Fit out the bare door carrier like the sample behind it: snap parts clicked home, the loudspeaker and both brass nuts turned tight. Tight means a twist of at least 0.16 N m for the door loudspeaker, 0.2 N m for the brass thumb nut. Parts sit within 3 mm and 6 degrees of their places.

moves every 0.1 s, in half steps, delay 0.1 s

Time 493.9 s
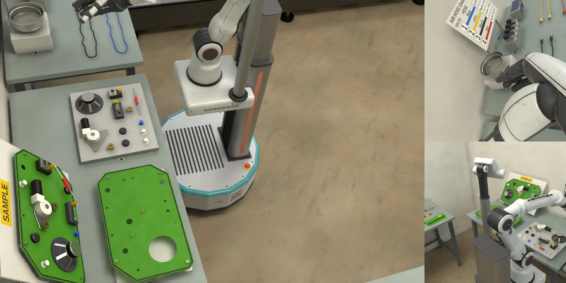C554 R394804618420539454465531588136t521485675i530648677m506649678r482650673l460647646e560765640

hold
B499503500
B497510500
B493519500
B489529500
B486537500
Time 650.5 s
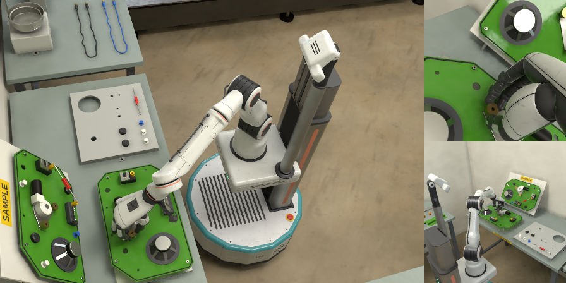C554 R463888425500600500407500464014t516548675i534583677m508584677r486558581l469559573e553799522

R500496502502508500500
R500496502500506500500
R499496504500506500500t514536485i496481493r500502499
R499496504500506500500
R500496502500506500500
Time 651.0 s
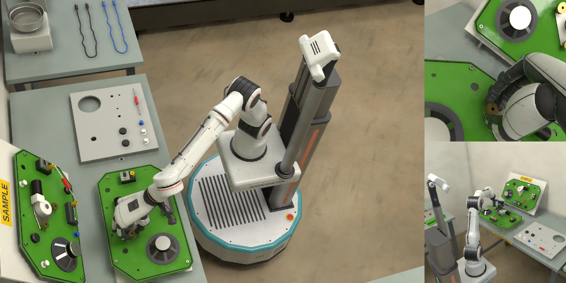C554 R463888426500600500405500469013t517548675i536583678m508583677r486561579l469560573e553799522

R500496502500506500500
R500496502500506500500t515536485i494481492
R500496502500508500500
R500496502502508500500
R502498502500498500500
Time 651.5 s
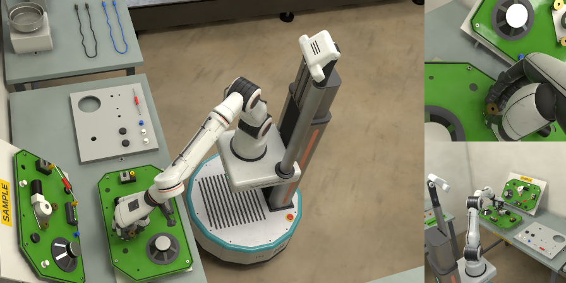C554 R463888426500600500403500474014t518548676i534584678m508583677r486561579l469560573e553800521

hold
Rt515537485i495479492
hold
hold
R500498502500496500500t512529489i496483494m500487494
R500498502500490500500t505512497i499493498m500495498
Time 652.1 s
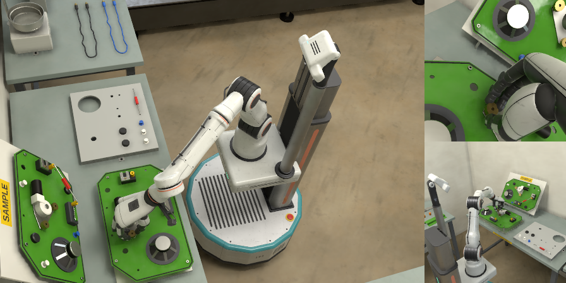C554 R463888426500600500405499470014t518548676i534585678m507583677r486561579l469560573e553799522

Rt500499500i500501500m500501500
hold
Rt500499500i499502500m500502500
R502494502t500499500i500502500m500502500
R502472502500502500500t501496500i500504500m500506500r500499501l500499501
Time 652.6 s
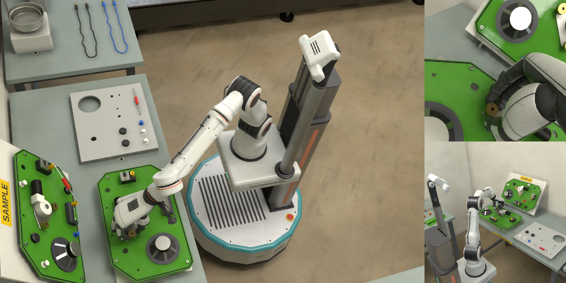C554 R463888426500600500405500467020t518545676i534587678m507585677r486561579l469560573e553799522

R501450504500506500500t502492500i500508499m501509500r500498506l501497504
R507448519500518500500t503494500i500506499r500498505l502496506
R511462532500532500500t502497500i500503500r500498509l500499505
R512476538500536500500t501500500l500499504
R511488540502536500500m501500500r500499506
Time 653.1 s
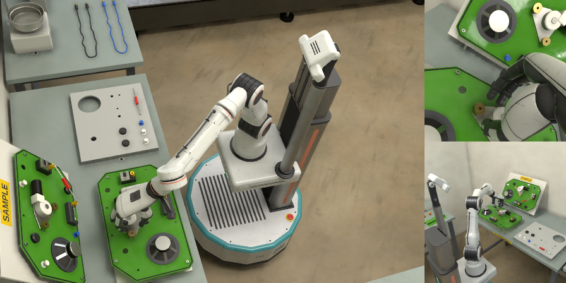C554 R464878431499600499401499487035t521538676i534595678m508594677r486557589l469556580e556797525

R513496543502536498500l501500502
R513498543502536498500r500500503l501500502
R513500543502536498500l501500502
R513504543502536498500l500500503
R513506545504536499500l500500502
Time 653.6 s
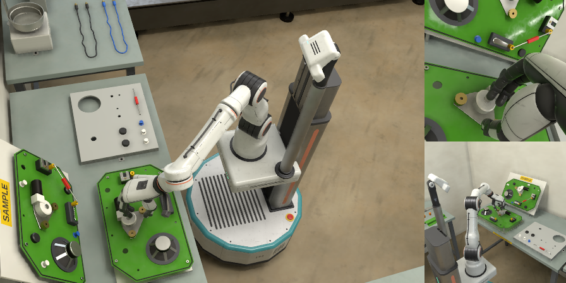C554 R468877442500600499402500522034t521538676i534594678m509594677r486557594l470556583e558796526

R513510545504536499500
R510520534502530498500
R506528523502520498500
R504522513502510500500
R503508507502504500500
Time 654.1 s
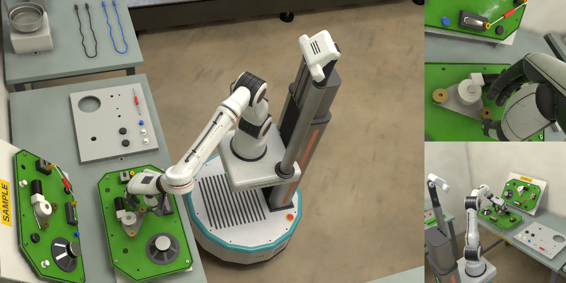C554 R470882449500600500410500543034t521538676i534594678m509594677r486557594l470556584e558797525

hold
hold
R500506502
R500514502
R500520502
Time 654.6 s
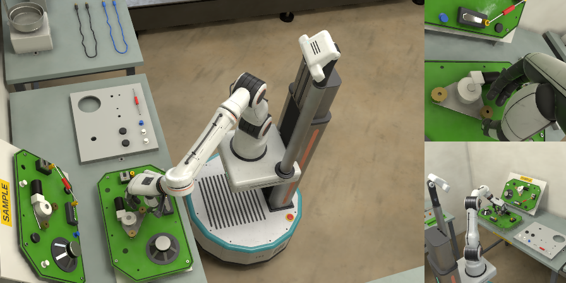C554 R470884450500600500410500544034t521538676i534594678m509594677r486557594l470556584e557797524

R501518504
R501514504
R500510502t501502500i500497500m500498500
R500504502500502500500t501504500i500495500m500496500
R502500502500504500500i500495500m500496500
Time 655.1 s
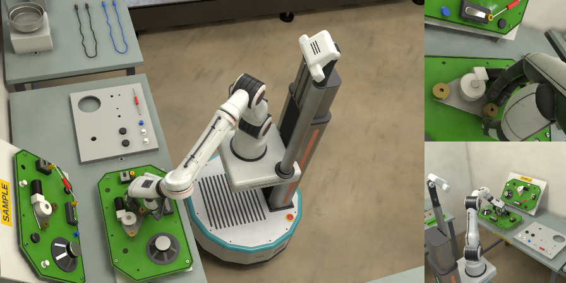C554 R469888450500600501410500544030t521540676i534592678m509592678r486557594l470556584e557798523

R502498502500506500500t500503500i500495500m500496500
R500498502500506500500t500503500i500495500m500496500
R500498502500504500500i500495500m500496500
R502498502500506500500t500503500i500495500m500496500
R502498502500510500500t500498500i500499500m500496500
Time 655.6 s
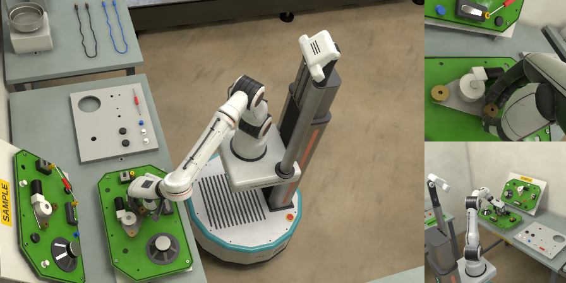C554 R469888450500600501413500548021t522543676i534585678m509586678r486557594l470556584e556798522

R502498502500514500500t500499500i499498499m499500500
R502498500500520500500t501514496i498492497m499495497r500500498l501500499
R502498500500524500500t503529491i497485495m499488494r500500496l501500496
R502498502500526500500t504535487i497481493m500485493r500500496
R502498502500526500500t505536486i496479492m500484492r500500496l501501496
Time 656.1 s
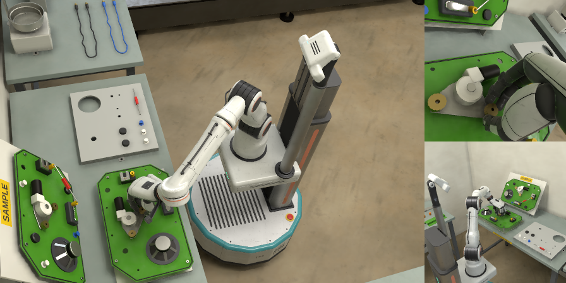C554 R469888450500600500422500563016t521546676i534584678m508584677r486557591l470556582e554800518

R500498502500526500500r499500496l501501496
R500498502500526500500m499485493r499500496
R500498502500524498500r500501496l500501497
R500498502500520498500r500501496l500501497
R500498502500518500500
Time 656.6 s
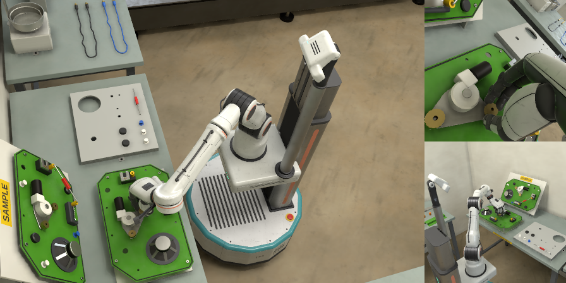C554 R469888450500600500441500581015t520547676i534583678m509583676r486558584l470558575e549806511

R500498502500516500500t506535486r499501497l500501497
R500498502500516500500
R500498502500516500500r500502498l500501498
R500498502500514500500
R500498502500514498500
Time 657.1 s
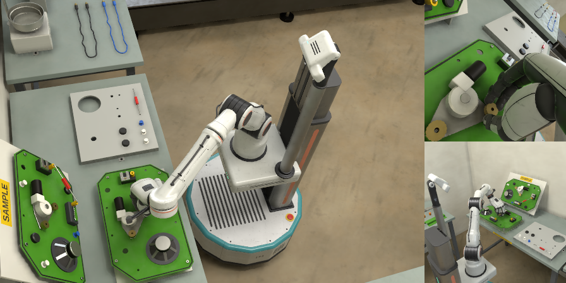C554 R469888450500600501453499588015t520547676i534583678m509583676r486559580l469559572e547809508

R500498502500516498500r499502499
R500498502500516500500
R500498502500514500500
R500498502500516500500
R500498502498516500500
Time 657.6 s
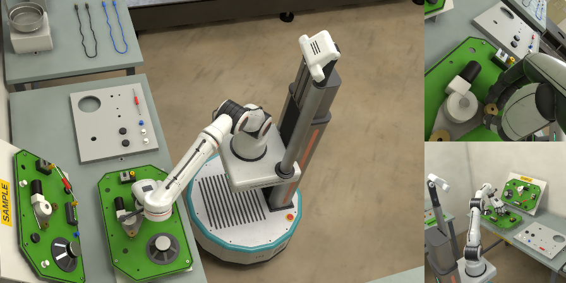C554 R469888450500600501466499594015t520547676i534583678m509583677r485561580l469559572e544812505

R499498504498516500500
R499498504500516500500
R500498502500514500500
R500498502500514500500
R499498504500516500500t507535486i495479491
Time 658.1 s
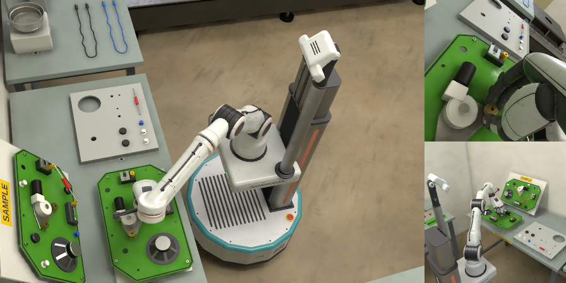C554 R469888450500600501482499598015t521547676i534583678m509583676r485561580l469559572e540817502

R499498504500516500500
R499498504500514498500
hold
R499498504500504500500
hold
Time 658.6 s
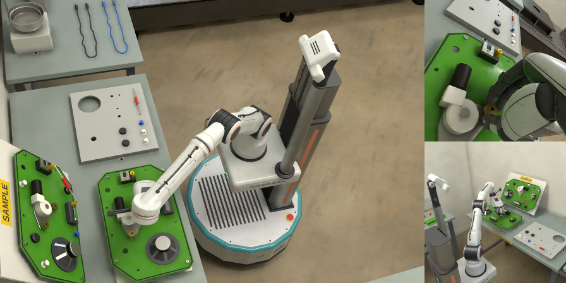C554 R469888450500600501493499600015t522547676i534584678m509582676r485561580l469559572e538820500

hold
Rt503519494i498489496m500493497
Rt500499500i500499500m500499500
Ri500501500m500501500
Rt500499500i500502500m500501500
R500498502t500499500i500502500m500502500
Rt500498500i500502500m500502500
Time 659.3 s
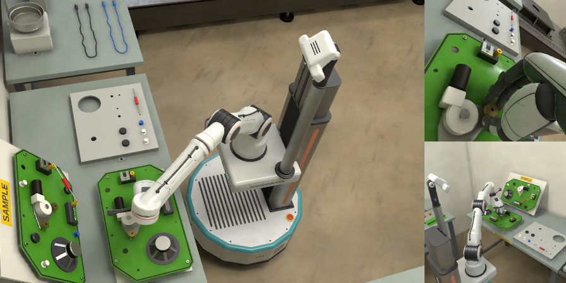C554 R469888450500600501493499600021t521543676i534586678m509585677r485561580l469559572e538820500

Rt500495500i499507500m500507500r500497504l501498504
Rm500509500r501496505l500498504
Rt500498501i500504500m500506501r500498508l501497508
Rr500499505
Rl500500504
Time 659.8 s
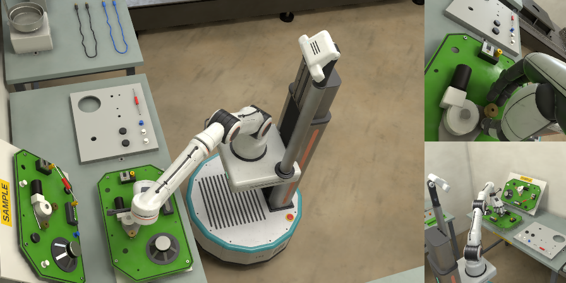C554 R469888450500600501493499600033t521539677i534593678m509594678r486557587l469556579e538820500

Rm500499500r500500503l500500503
R502498502500492500500r500500503
R502498502500478500500r500500503l501500502
R502496502498468500500r500500503l501500502
R502496502498466500500
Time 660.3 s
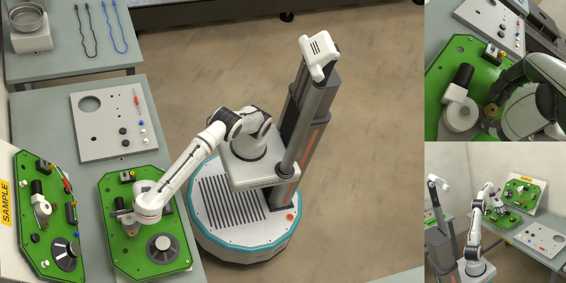C554 R469888450501600501482499598032t521539677i534593678m509593678r486557592l469556583e539818501

R502496502500466502500
R504498501500466502500
R504496501500466500500
R502496502500466500500
R502496502498466502500
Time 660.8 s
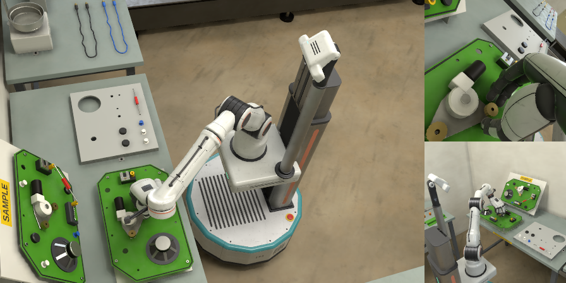C554 R469888450501600501448499586032t521539677i534593678m509593678r486557593l470556585e547808509

R502498502498466502500
R502496502500466502500
R502496502500466502500
R502496502500466502500
R501496504498466500500
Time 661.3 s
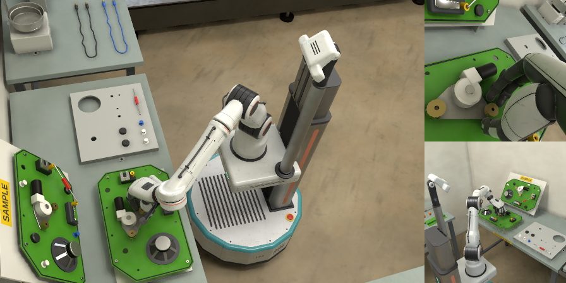C554 R469888450500600501425499566032t521539677i534593678m509593678r486557593l470556585e552803515

R504498503498468500500
R502496502500468502500
R502496502500474502500
hold
R501498504498498500500
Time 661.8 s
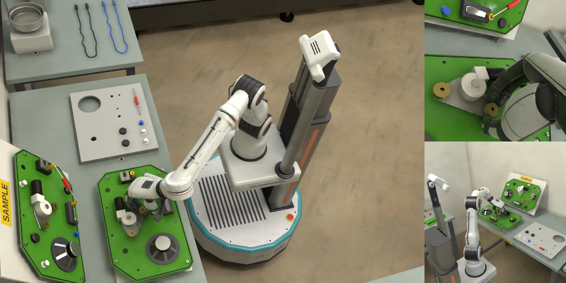C554 R470888450500600501410499543032t521539677i534593678m509593678r486557593l470556585e557797523

hold
R500498502
Rt500507500i500494500m500495500
R500498502500504500500
R502498502500506500500t500507500i500494500m500495500
